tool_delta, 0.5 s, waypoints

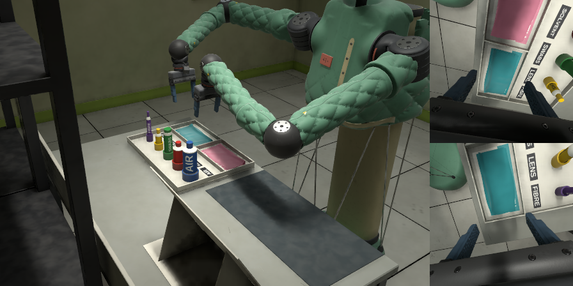R -128 705 1762, 10 98 -15, -83 -1 -55, 85. L -28 706 1614, -9 98 15, -84 0 -55, 86. Base. Camera 871, 0 47 88, 100 -1 0

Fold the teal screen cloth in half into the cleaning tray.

R499523438500499500505 L502522438500500500504 B500500500
